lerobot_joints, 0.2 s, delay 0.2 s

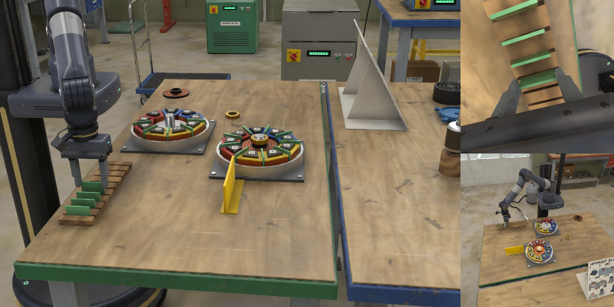R joints 64 62 62 0 55 26, 310 -512 51, 0 0 -100, -100 -1 0, 57. Torso joints 590. Base. Camera 813 -1547 641, -14 89 -43, 99 14 -3
{"j1.pos": 63.9, "j2.pos": 62.4, "j3.pos": 62.4, "j4.pos": -0.2, "j5.pos": 55.0, "j6.pos": 25.8, "grip.pos": 52, "t1.pos": 590.1, "forward.pos": 0.0, "left.pos": 0.0, "turn_left.pos": 0.0}

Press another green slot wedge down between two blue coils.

{"j1.pos": 60.7, "j2.pos": 54.5, "j3.pos": 69.6, "j4.pos": -0.2, "j5.pos": 55.5, "j6.pos": 25.4, "grip.pos": 45, "t1.pos": 590.1, "forward.pos": -0.1, "left.pos": -0.1, "turn_left.pos": 0.0}
